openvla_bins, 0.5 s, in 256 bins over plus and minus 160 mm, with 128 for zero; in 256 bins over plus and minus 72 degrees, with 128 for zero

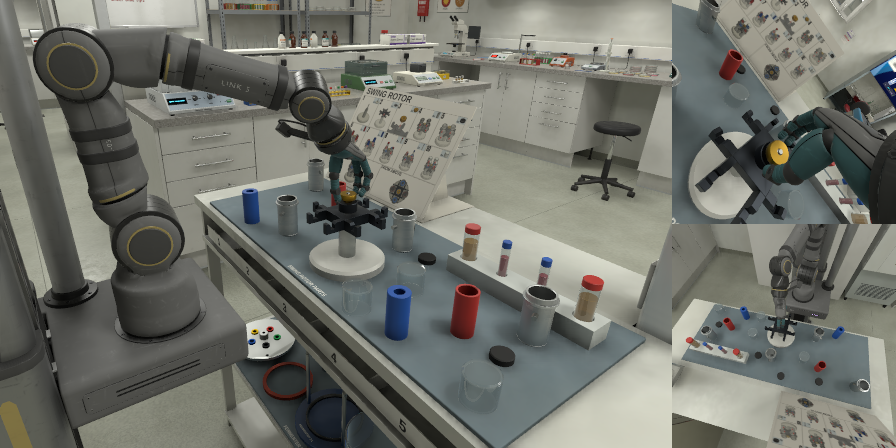R 23 -58 860, -1 91 41, 71 -28 65, 41, tips 12 12 104, 18 65 105, 3 66 105. Base. Camera 462, 1 -91 -42

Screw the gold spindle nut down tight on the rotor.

129 128 128 128 128 128 75 129 137 129 128 120 128 128 120 128 128 128 128
